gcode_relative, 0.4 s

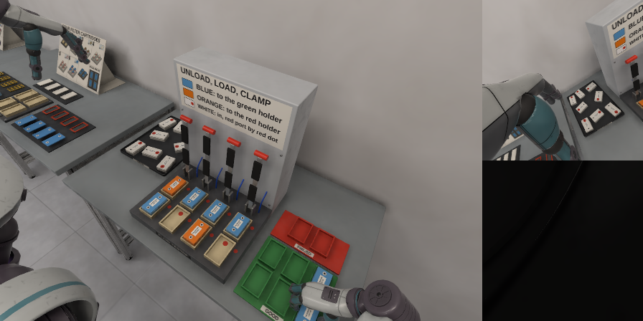R 519 -650 1, 0 0 -100, 0 100 0, 54, tips 21 21 153, 30 95 155, 5 95 155. L 556 271 441, 0 0 -100, -100 0 0, 119, tips 21 14 152, 30 -130 154, 6 -130 154. Base. Camera 224 -557 795, 62 35 -70, 54 -84 6

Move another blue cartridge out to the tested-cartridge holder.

T1 G91 G1 X0.1 Y0.1 Z4.4 A0.0 B0.0 C0.0 S62.2
T1 M100 (thumb) -0.1 0.1 0.0
T1 M100 (middle) 0.0 -1.2 -1.2
